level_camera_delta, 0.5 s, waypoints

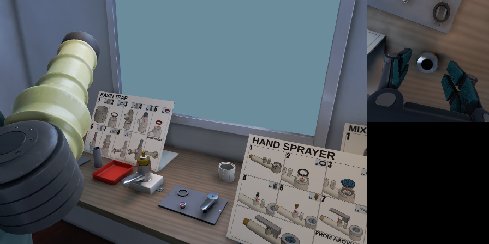R -562 491 1189, 0 100 0, -90 0 43, 70. Base. Camera 556, 0 34 94, 100 -1 0

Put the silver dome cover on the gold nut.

R502544507 B500500500
